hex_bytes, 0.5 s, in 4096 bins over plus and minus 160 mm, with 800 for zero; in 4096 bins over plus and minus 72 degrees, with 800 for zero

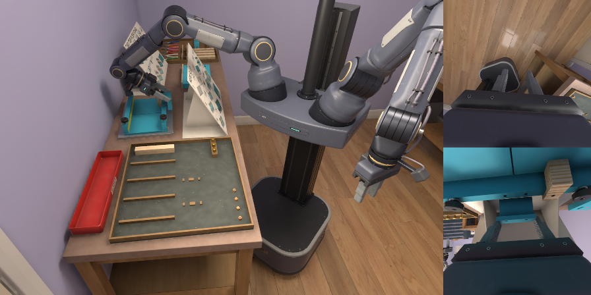R -244 603 1141, 78 61 12, -16 0 99, 71. L 388 572 518, 0 100 0, -90 0 -44, 39. Base. Camera 713, 0 62 78, 100 0 0

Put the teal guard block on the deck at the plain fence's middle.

89181187E7FD7F17F86D68047FC801800800800A4A800800800
